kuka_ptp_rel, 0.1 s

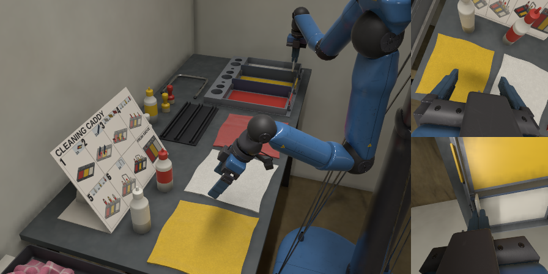R joints 61 34 71 -1 -103 -152, 344 -704 942, 0 -3 -100, 100 0 0, 4. L joints 30 -11 132 11 -92 -18, 417 360 979, 50 7 -86, 14 -99 0, 94. Torso joints 740. Base. Camera 170 1178 1708, 27 -78 -56, -95 -33 0

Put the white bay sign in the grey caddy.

R: PTP_REL {A1 1.74, A2 2.66, A3 -5.01, A4 0.25, A5 2.03, A6 -1.71}
R: GRIP(0.4)
